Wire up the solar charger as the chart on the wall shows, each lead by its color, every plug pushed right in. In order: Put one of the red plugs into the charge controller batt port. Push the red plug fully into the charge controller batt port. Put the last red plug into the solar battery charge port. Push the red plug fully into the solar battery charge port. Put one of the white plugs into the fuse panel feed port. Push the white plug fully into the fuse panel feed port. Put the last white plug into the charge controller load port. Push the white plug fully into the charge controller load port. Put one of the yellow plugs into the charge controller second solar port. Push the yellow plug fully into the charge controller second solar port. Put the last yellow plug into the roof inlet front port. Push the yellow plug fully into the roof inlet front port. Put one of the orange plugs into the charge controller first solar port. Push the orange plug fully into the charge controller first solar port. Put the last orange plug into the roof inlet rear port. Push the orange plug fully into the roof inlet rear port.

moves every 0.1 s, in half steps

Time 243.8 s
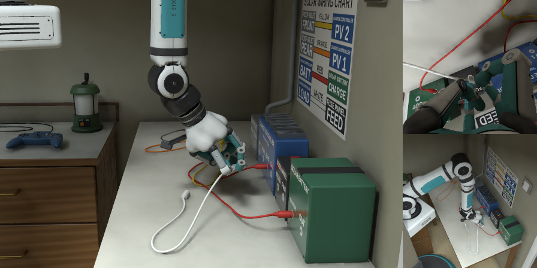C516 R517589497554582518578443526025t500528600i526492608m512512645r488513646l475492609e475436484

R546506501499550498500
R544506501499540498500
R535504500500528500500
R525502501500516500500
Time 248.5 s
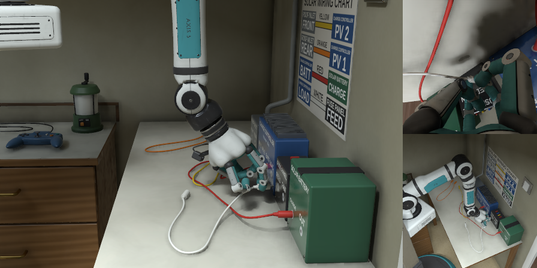C516 R530600497557582499582443498025t500528600i526492608m512511645r488512646l475492609e480447497

R505500496500488500500
R514500498500490500500
R516500499
R516500499
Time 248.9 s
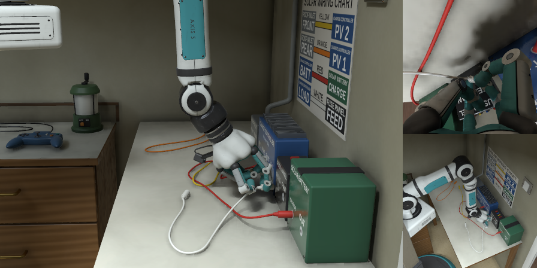C516 R532600496557582503582443504025t500528600i526492608m512511645r488512646l475492609e481448494

R515498500
R515496500
R513496500
R506496500
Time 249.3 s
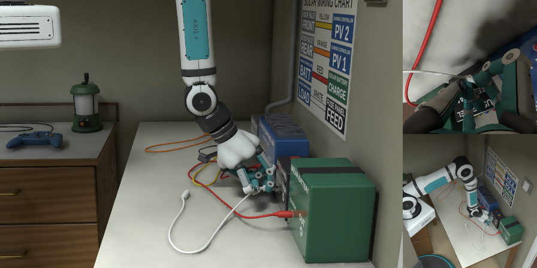C516 R534600496557582503582443504021t500528600i526492608m511507643r488508644l475492609e481448494

R502496499
R500498500
hold
R500498500
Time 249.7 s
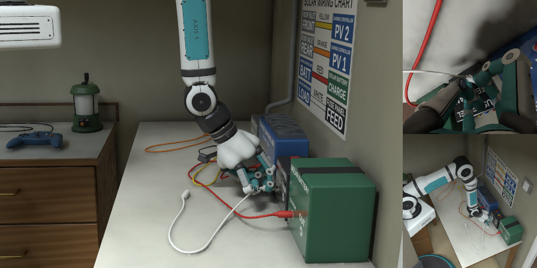C516 R534600496557582503582443504022t500528600i526492608m511508643r488508644l475492609e481449494

hold
hold
R494498500
R485496498
R472496498
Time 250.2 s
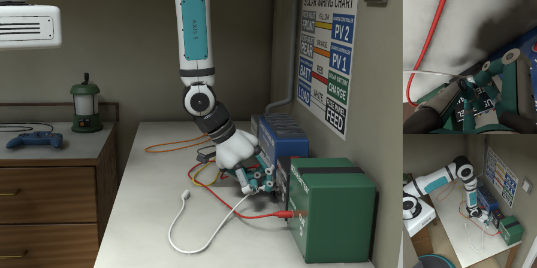C516 R533600496557582503582443504024t500528600i526492608m511510645r488511646l475492609e481448494

R462498499
R458502498
R456512499
R454524499500502500500
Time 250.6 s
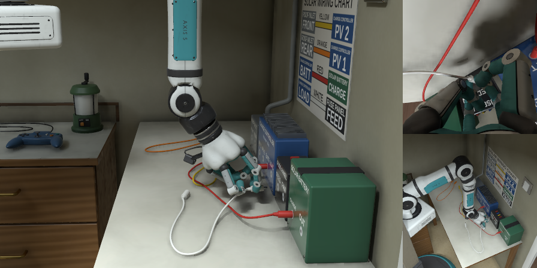C516 R525601496557582503582443504024t500528600i526492608m511511645r488512646l475492609e481448494

R458530500
R468530499500502500500
R480528498
R491522498
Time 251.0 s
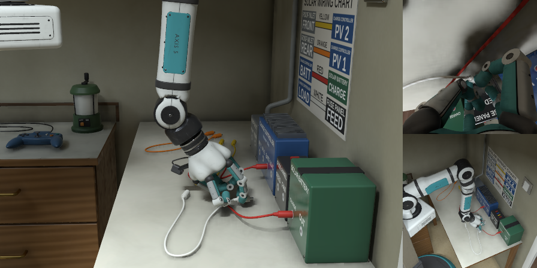C516 R518608496557582502582443503024t500528600i526492608m511511645r488512646l475492609e482455495

R496514499
R498506501
hold
hold
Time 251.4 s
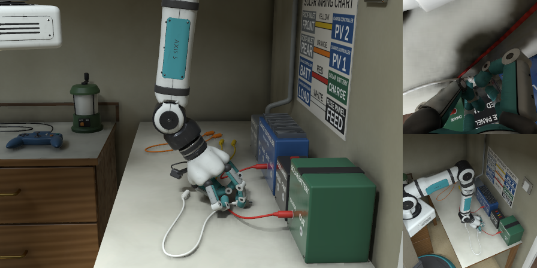C516 R518610496558582502582442503025t500528600i526492608m511511645r488512646l475492609e483457495

Rm505506500r495506500
hold
Rm505506499r495507499
Rm505507499r496507499
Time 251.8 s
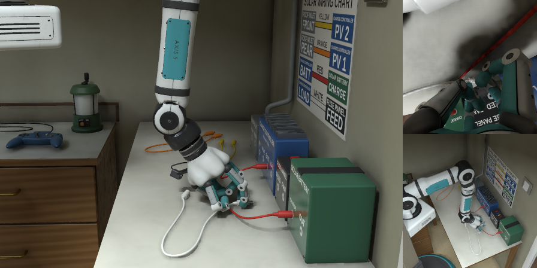C516 R518610496557582502582443503034t500528600i526492608m516517644r484518645l475492609e483457495

Rm504508501r497506500
Rm501506502r499504501
Rm499503503r501502502
hold
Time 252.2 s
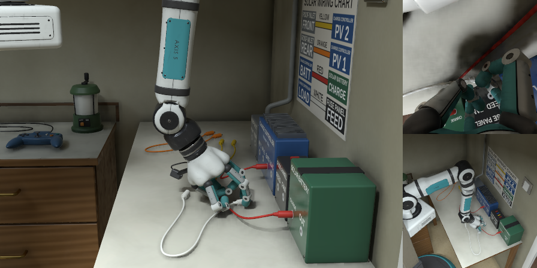C516 R518610496557582502582443503042t500528600i526492608m518524646r482523646l475492609e483457495

hold
hold
hold
R502482499
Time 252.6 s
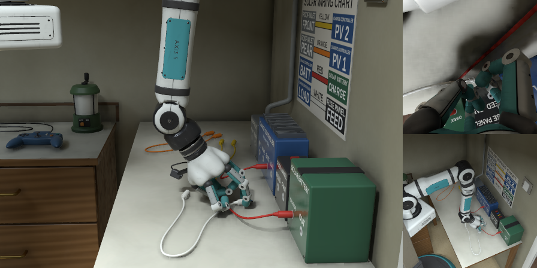C516 R518610496557582502582443503041t500528600i526492608m517523647r483523647l475492609e483457495

R504464499500502500500
R508448500500504500500
R508440500500504500500
R508444500500504500500
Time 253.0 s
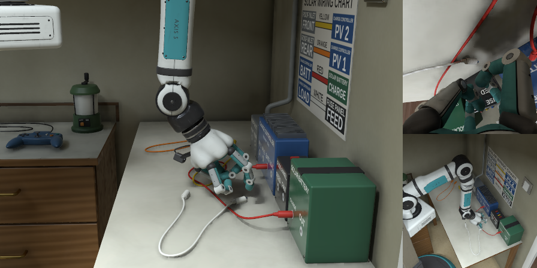C516 R520598496557582501582443501041t500528600i526492608m517523647r483523647l475492609e480447495

R506456500
R502476501500502500500
hold
hold
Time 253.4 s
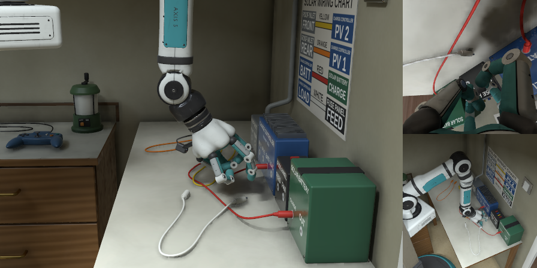C516 R521594496557582500582443500041t500528600i526492608m517523647r483523647l475492609e478441496

R499498498
R498496499
R496490499
R491482498
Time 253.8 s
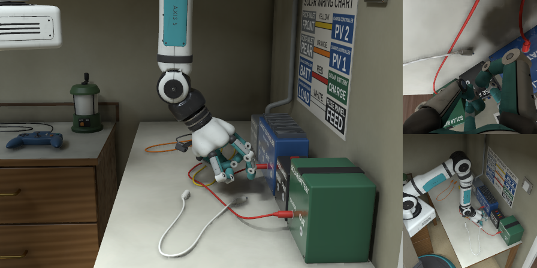C516 R520593496557582500582443500041t500528600i526492608m517523647r483523647l475492609e478441496

R487470491500504500500
R485464484500512500500
R486464469500524500500
R492472454500536500500
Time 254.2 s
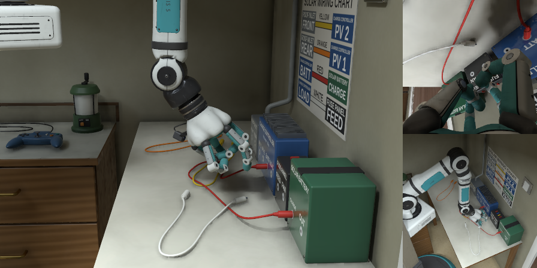C516 R518586491557582493581443489041t500528600i526492608m517523647r483523647l475492609e475434495

R504492438500548500500
R516514428498554501500
R523530432498552501500
R524536442500546500500
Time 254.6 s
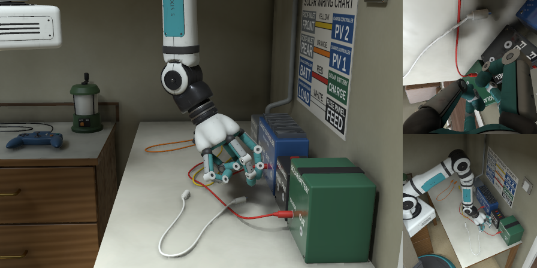C516 R521590476550582473572443460041t500528600i526492608m517523647r483523647l475492609e476436494

R519532459499534498500
R513522473498522501500
R504510486498510501500
hold
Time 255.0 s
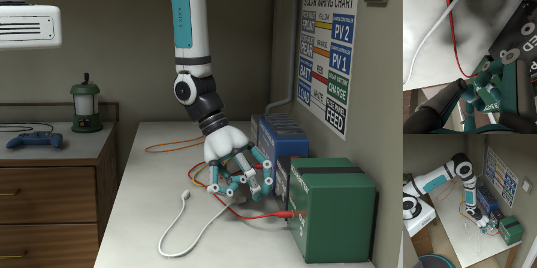C516 R524594471546582466566443451041t500528600i526492608m517523647r483523647l475492609e479442493

R498498499
hold
R498500501500502500500
R495512504500510500500
R490524509500518500500
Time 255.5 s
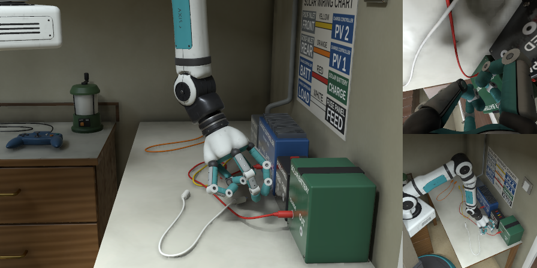C516 R524595471545582464564443449041t500528600i526492608m517523647r483523647l475492609e479443494

R486540515500526500500
R482550518500534500500
R484550515500530500500
R488542510499520498500
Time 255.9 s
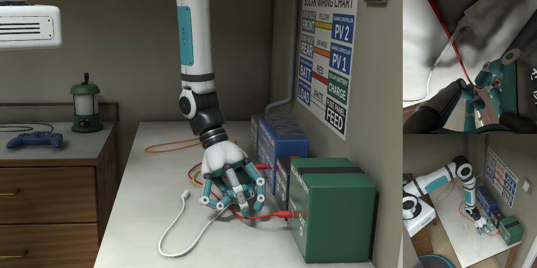C516 R520605475536582455552443437041t500528600i526492608m517523647r483523647l475492609e482453501

R493532504499510498500
R496520501
hold
hold
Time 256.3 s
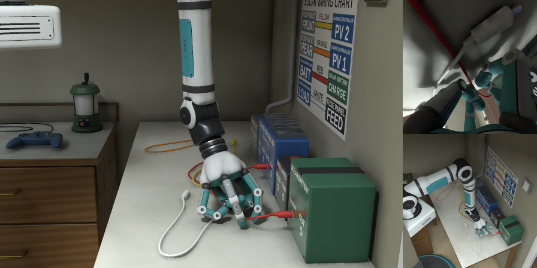C516 R520610475534582454549442435041t500528600i526492608m517523647r483523647l475492609e483458503

hold
Rm495493501r505493500
hold
Rm494492499r505493500
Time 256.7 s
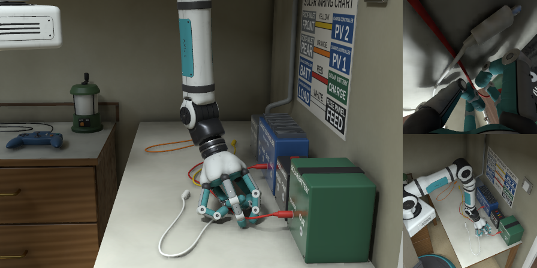C516 R520610475535582454549442435033t500528600i526492608m513518648r487518647l475492609e483458503

hold
hold
hold
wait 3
Rm505507500r495507499
